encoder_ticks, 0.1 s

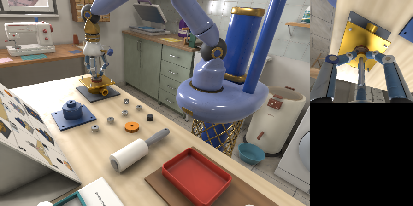R joints 40 36 -3 86 2 58 -36, 449 -348 95, 0 0 -100, 99 -12 0, 24, tips 0 -21 146, 18 10 146, -16 10 146. Torso joints 558. Base. Camera 801 448 410, -60 -64 -48, -75 65 6
2502,2460,2016,3027,2071,2703,1633,24,0,-21,146,18,10,146,-16,10,146,558,0,0,2048

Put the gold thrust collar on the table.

2501,2455,2016,3023,2071,2712,1633,10,0,-14,143,9,5,142,-8,4,142,558,0,0,2048
